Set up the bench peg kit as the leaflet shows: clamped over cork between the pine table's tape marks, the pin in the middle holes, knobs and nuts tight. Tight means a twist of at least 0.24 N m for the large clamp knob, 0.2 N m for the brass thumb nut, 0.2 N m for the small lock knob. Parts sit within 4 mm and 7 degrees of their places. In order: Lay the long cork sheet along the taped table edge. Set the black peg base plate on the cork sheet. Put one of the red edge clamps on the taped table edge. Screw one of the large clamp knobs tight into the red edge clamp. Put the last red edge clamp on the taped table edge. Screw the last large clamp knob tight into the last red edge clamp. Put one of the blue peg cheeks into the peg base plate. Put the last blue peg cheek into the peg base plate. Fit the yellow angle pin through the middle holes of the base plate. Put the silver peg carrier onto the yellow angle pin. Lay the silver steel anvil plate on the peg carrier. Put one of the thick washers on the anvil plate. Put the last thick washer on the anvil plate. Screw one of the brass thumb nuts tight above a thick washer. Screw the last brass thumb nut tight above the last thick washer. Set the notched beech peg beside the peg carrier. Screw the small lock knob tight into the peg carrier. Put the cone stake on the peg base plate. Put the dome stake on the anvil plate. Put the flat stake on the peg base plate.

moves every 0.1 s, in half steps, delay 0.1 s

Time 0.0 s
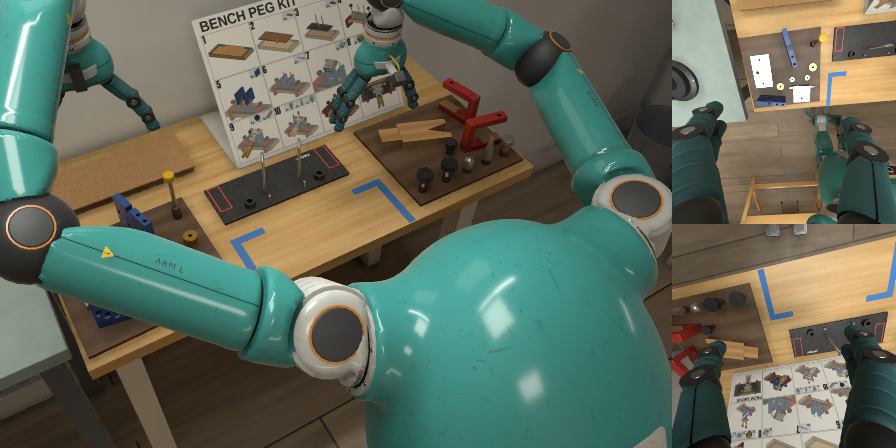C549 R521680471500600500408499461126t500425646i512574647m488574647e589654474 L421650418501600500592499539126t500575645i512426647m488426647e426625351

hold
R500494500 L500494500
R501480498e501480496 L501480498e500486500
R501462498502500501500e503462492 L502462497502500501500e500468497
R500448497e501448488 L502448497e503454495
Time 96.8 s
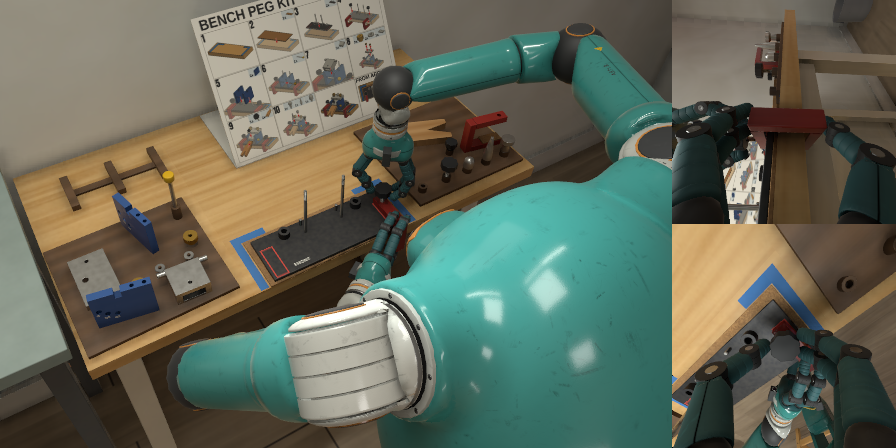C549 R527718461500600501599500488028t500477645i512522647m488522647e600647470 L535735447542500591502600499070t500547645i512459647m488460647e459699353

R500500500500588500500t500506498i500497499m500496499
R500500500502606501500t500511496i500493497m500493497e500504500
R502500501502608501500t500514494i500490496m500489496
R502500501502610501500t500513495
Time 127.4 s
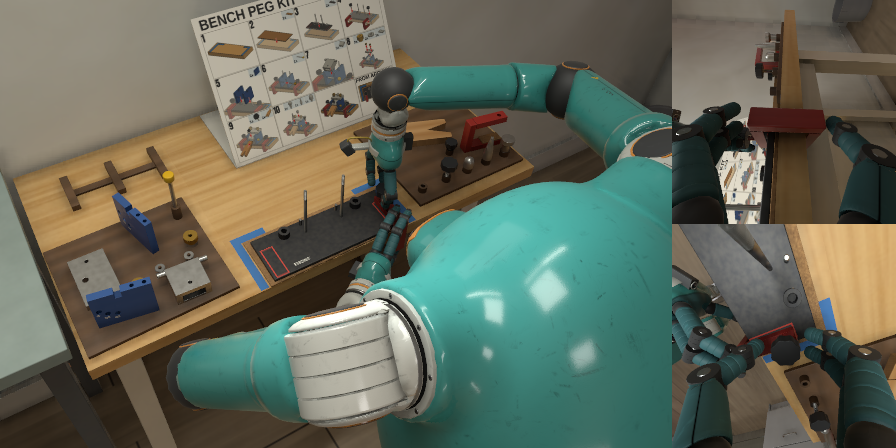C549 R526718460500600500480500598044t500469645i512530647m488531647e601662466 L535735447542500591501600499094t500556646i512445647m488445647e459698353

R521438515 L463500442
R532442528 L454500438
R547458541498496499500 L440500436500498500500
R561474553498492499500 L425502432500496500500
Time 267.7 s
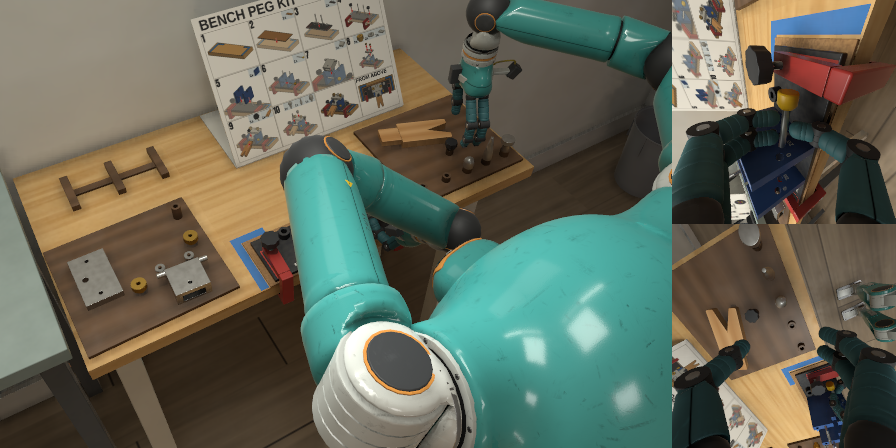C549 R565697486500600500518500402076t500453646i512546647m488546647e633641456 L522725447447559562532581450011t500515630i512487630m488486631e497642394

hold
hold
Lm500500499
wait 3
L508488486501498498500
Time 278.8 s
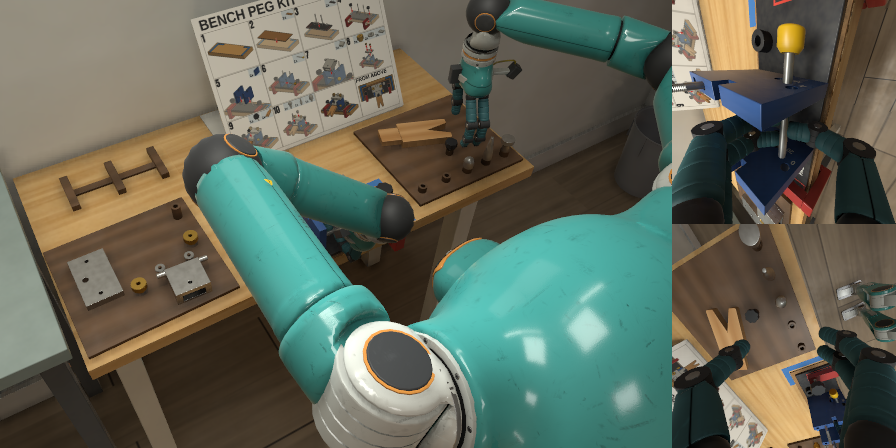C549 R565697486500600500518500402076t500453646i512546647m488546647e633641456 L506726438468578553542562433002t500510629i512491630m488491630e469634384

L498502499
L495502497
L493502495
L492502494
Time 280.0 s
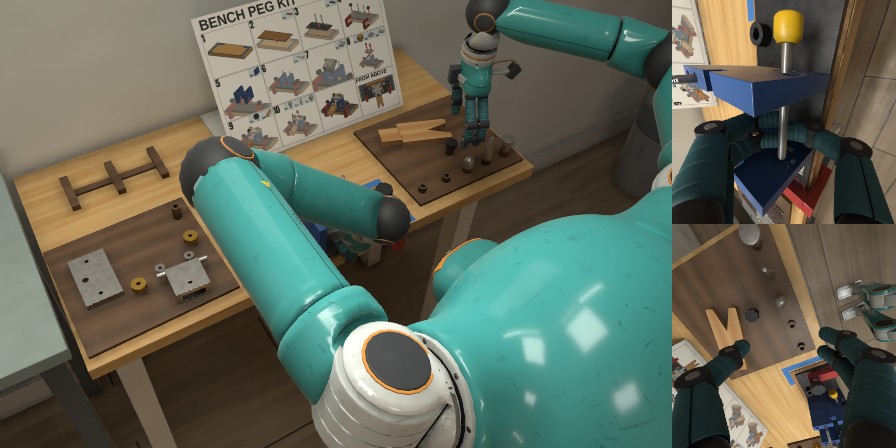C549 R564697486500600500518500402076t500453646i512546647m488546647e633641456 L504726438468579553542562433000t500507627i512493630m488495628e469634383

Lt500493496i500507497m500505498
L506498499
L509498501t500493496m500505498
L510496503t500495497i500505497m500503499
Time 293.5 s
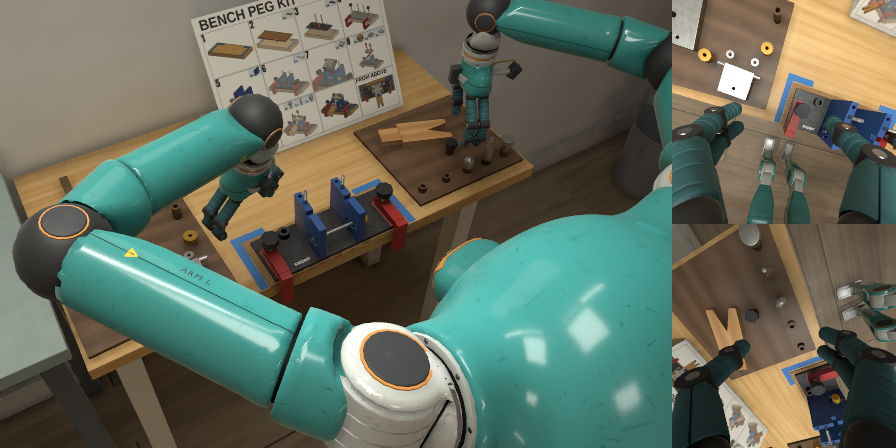C549 R565697486500600500518500402076t500453646i512546647m488546647e633641456 L466692420487597521561491579092t500555646i512446647m488446647e437622343

L408544474492400477500
L427556478491410481500
L446566483490422486500
L471568492490434490500
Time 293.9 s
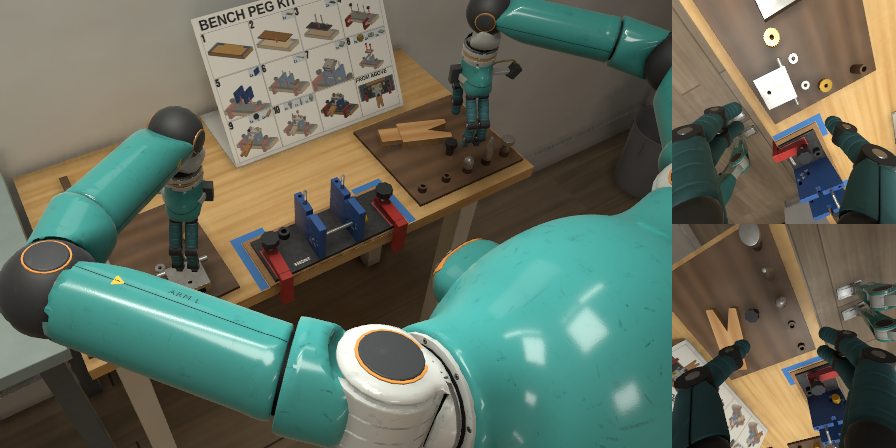C549 R565697486500600500518500402076t500453646i512546647m488546647e634641456 L447700414495599509497491600092t500555646i512446647m488446647e435628337

L490560500492448494500
L500536503495470497500
hold
hold
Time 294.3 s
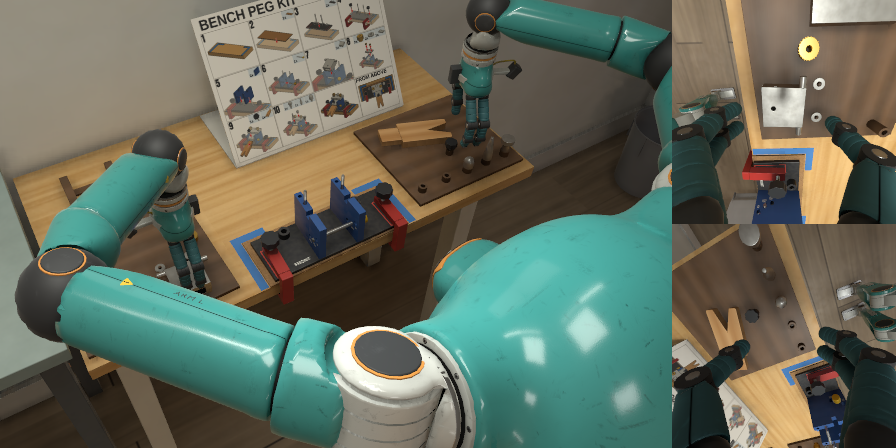C549 R565698486500600500518500402076t500453646i512546647m488546647e633641456 L442714412501600500452501588092t500555646i512446647m488446647e435635341

hold
L500500500
Lt500503501i500497501m500497501
Lt500509501i500490501m500490501
Lt500514501i500486501m500486501
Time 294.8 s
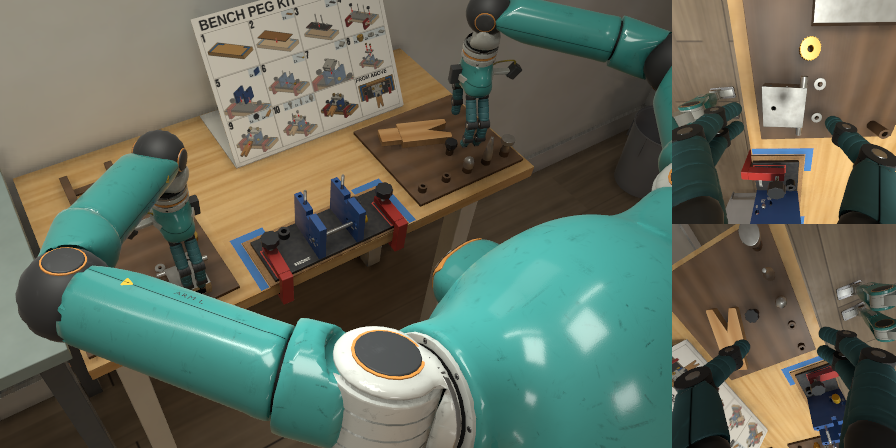C549 R565697486500600500518500402076t500453646i512546647m488546647e633641456 L442714412500600500452500588094t500556646i512445647m488445647e435635341

Lt500513500i500486500m500486500
Li500489499m500489499
Lt500506499
Lt500504499
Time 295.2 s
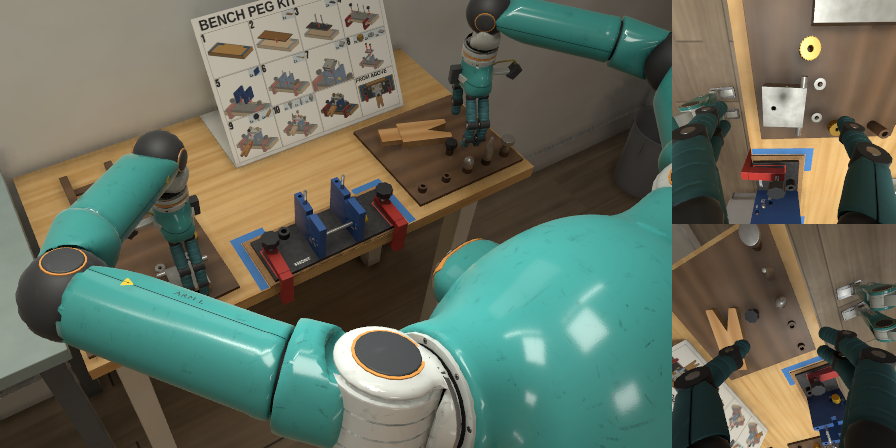C549 R565697486500600500518500402076t500453646i512546647m488546647e633641456 L442714412500600500452500588123t500570647i512430647m488430647e435635341

hold
Lt500496500i500504500m500504500
Lt500488500i500512500m500512500
Lt500488500i500512500m500512500
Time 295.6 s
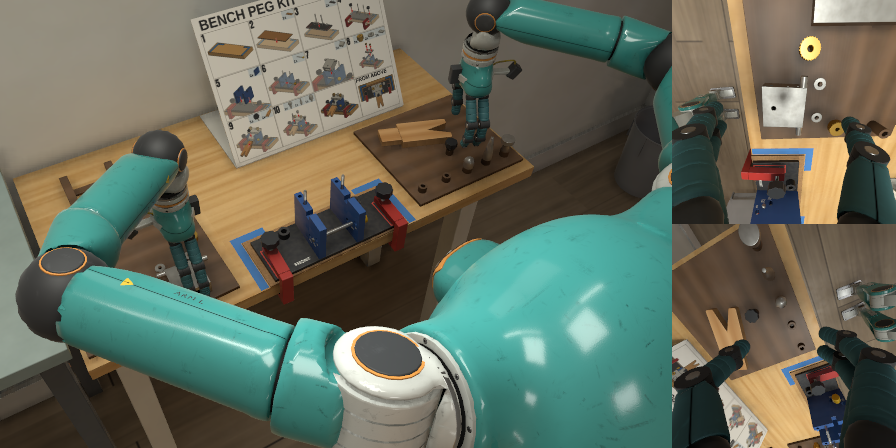C549 R565697486500600500518500402076t500453646i512546647m488546647e633641456 L442714412500600500452500588126t500574646i512427647m488427647e435635341

Lt500490499i500511499m500511499
Lt500493500i500511500m500511500
Lt500495500i500511500m500511500
Lt500495500i500510500m500510500
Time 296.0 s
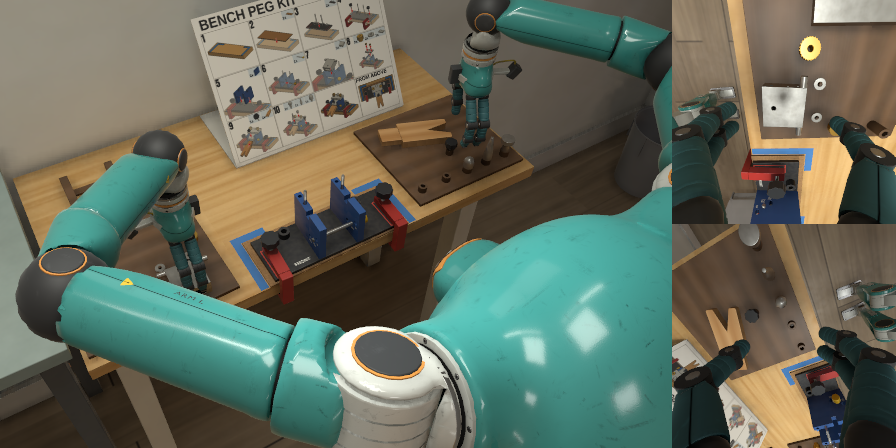C549 R565697486500600500518500402076t500453646i512546647m488546647e633641456 L442714412500600500452500588103t500561646i512440647m488441647e435635341

Lt500494500i500504500m500505500
Lt500493500i500504500m500504500
Lt500501500i500503500m500503500
Lt500490501i500513500m500512500
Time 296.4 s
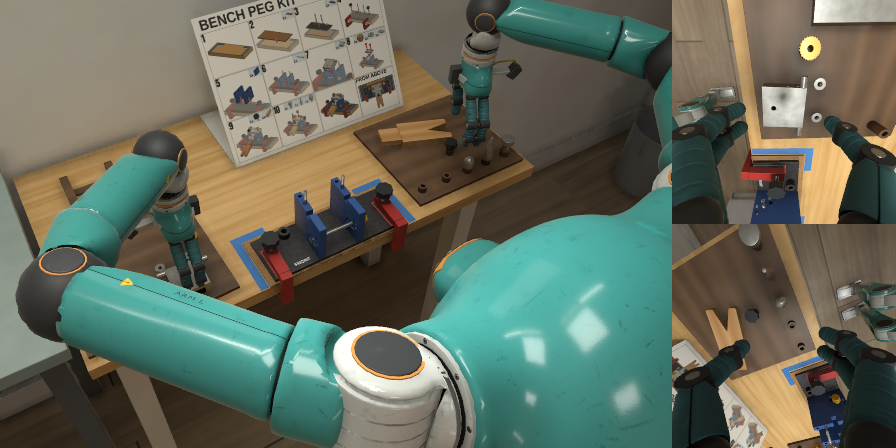C549 R565697486500600500518500402076t500453646i512546647m488546647e633641456 L442714412500600500452500588086t500553646i512450647m488451647e435635341

Lt500497500i500501500m500501500
Lt500495500i500502500m500502500
Lt500500499i500495500m500495500
hold
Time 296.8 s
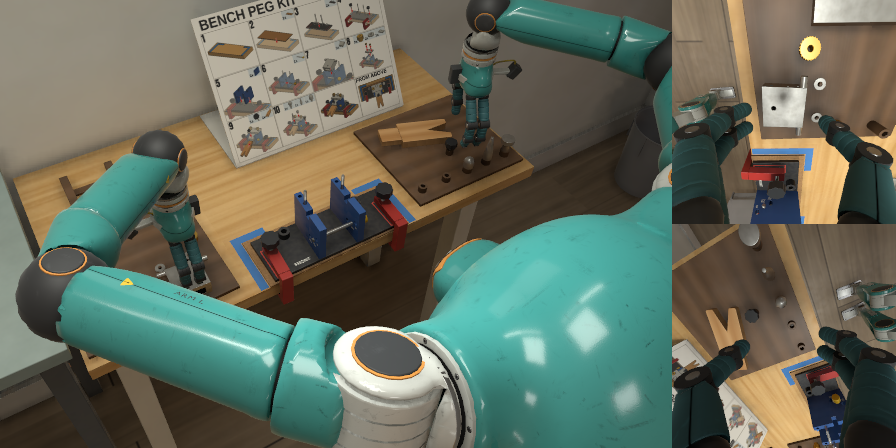C549 R565697486500600500518500402076t500453646i512546647m488546647e633641456 L442714412500600500452500588075t500548646i512456647m488456647e435635341

hold
L500520500500498500500t500501500
L500538500501498498500
L502546501e504518508
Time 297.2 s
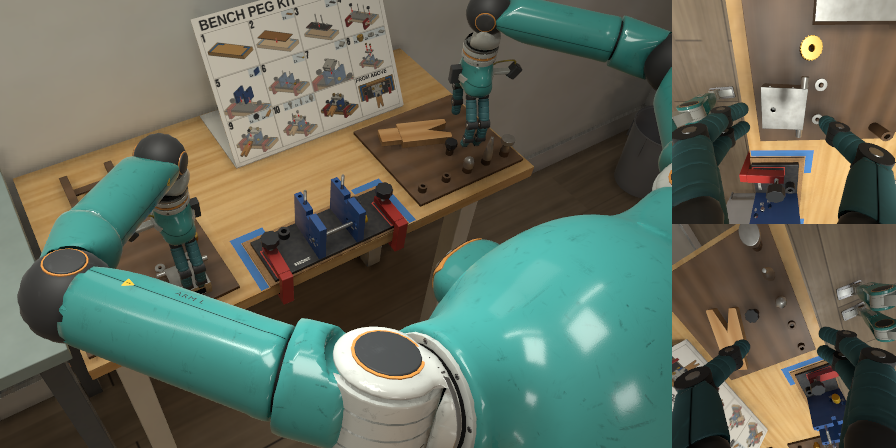C549 R565697486500600500518500402076t500453646i512546647m488546647e633641456 L442716412500600500452500588078t500548646i512453647m488453647e435635341

L502542501e505514511
L500530500500500500500
L498522499
L500510500
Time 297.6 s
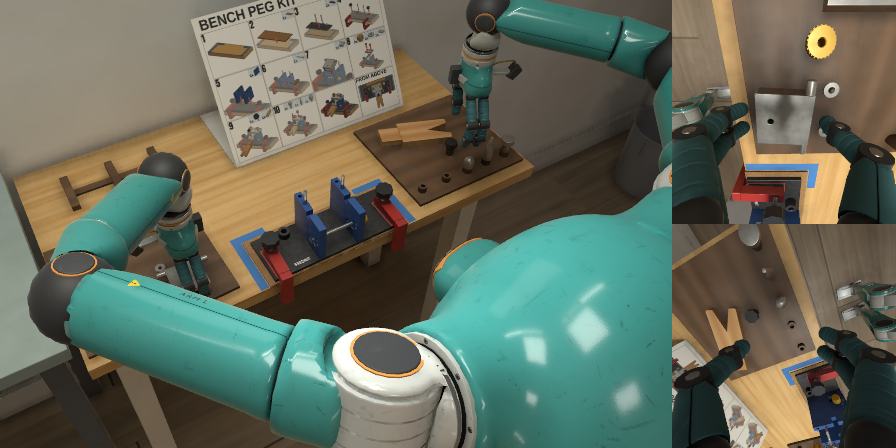C549 R565698486500600500518500402076t500453646i512546647m488546647e633641456 L442725412501600500451501587079t500549646i512453647m488453647e436639343

hold
hold
Lt500495500i500504500m500504500
Li500505500m500505500
hold
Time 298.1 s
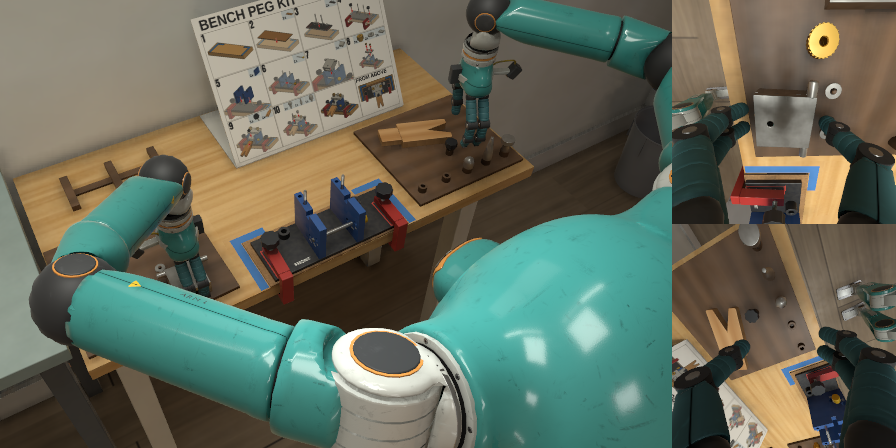C549 R565697486500600500518500402076t500453646i512546647m488546647e633641456 L442726412501600500451500587075t500547646i512454647m488454647e436640343

Lt500497500i500505500m500505500
Lt500496500i500505500m500505500
Li500505500m500505500
Lt500496500i500505500m500505500
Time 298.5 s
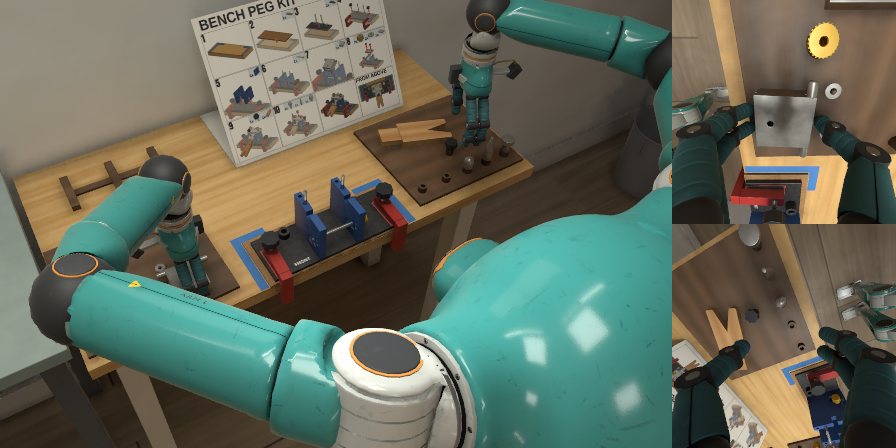C549 R565697486500600500518500402076t500453646i512546647m488546647e633641456 L442726412501600500451500587065t500542646i512460647m488460647e436640343

Lt500495500i500505500m500505500
Lt500495500i500505500m500505500
Lt500499500i500500499m500501500
Lt500490498i500508499m500507499
Lt500479495i500516497m500515497
Lt500471492i500522495m500522495
Lt500473492i500522495m500522495
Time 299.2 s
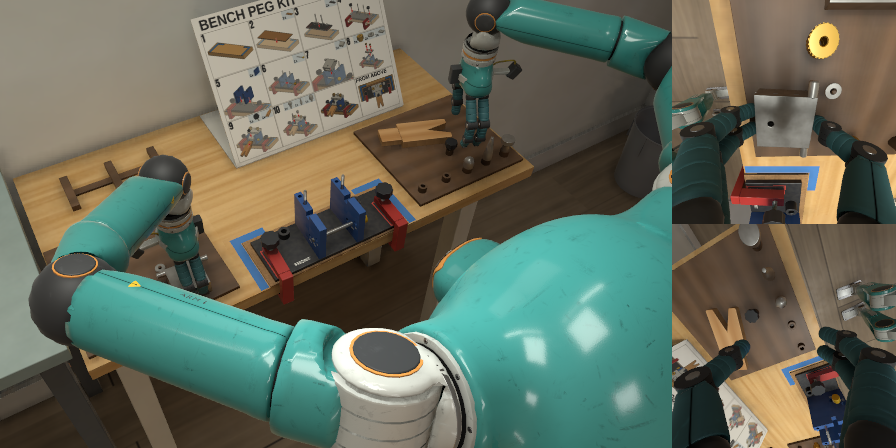C549 R565697486500600500518500402076t500453646i512546647m488546647e633641456 L442726412501600500451500587057t500538646i512464647m488464647e436640343

Lt500472492i500523495m500523495
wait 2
L506474502
L515448506
L532434513499500502500
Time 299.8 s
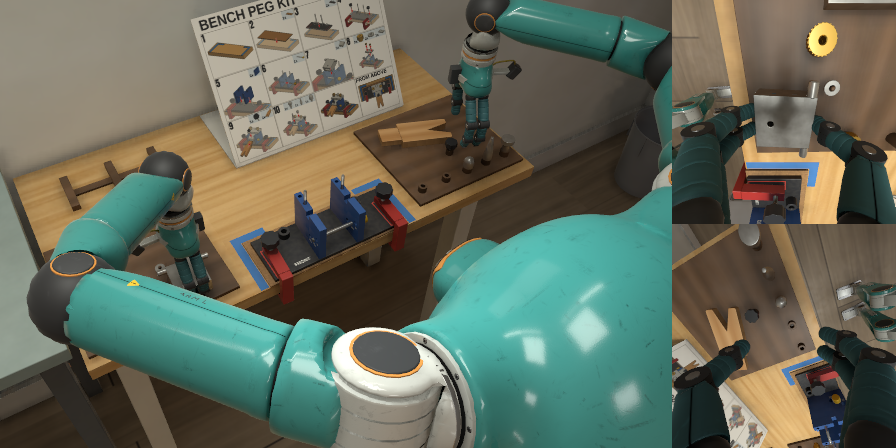C549 R565698486500600500518500402076t500453646i512546647m488546647e633641456 L443724412501600500451501587055t500536645i512465646m488465647e436639343

L548432519498498503500
L561424524498498503500
L574416528498498503500
L581416531498498503500
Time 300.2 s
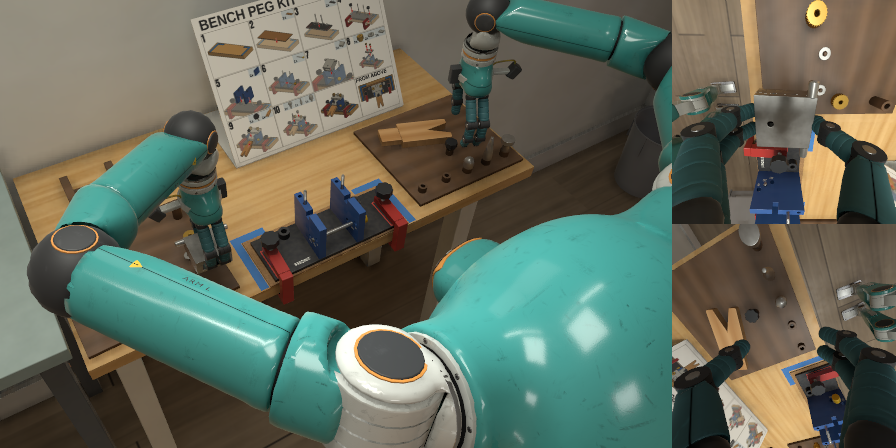C549 R565697486500600500518500402076t500453646i512546647m488546647e633641456 L452709416500600499451501587055t500536645i512465646m488465647e438632346

L581422531497498505500
L581436531497498505500
L583450535499498504500
L595468538499500504500e549478566
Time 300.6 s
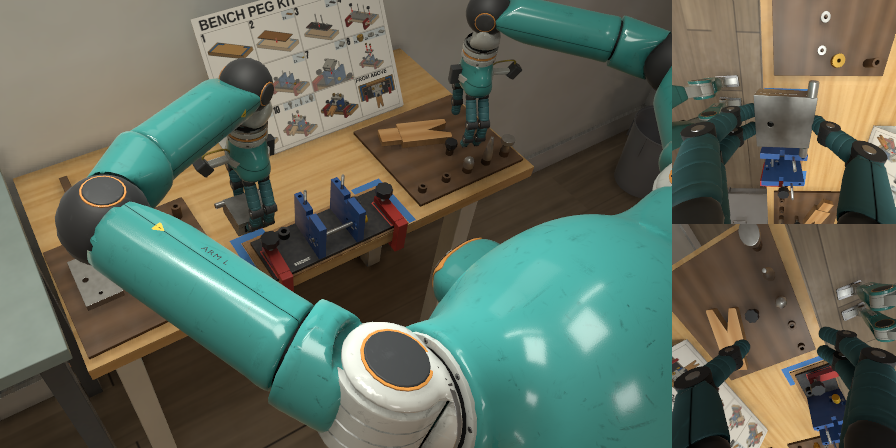C549 R565697486500600500518500402076t500453646i512546647m488546647e633641456 L470693423496600497449501586055t500536645i512465646m488465647e444624357

L603484541498500503500e560484574
L603504541498498503500
L602520540499498504500
L587534532499498504500
